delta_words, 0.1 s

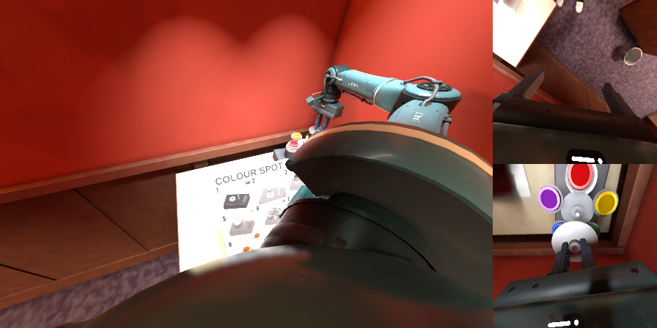R 318 384 615, 3 100 -1, -50 2 87, 21. L -417 94 52, 0 100 0, -64 0 -77, 110. Base. Head -50 44. Camera 584, 0 70 72, 100 0 0

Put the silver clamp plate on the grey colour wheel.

R left 2 tipaway 0 close 20 L right 0 B500500500
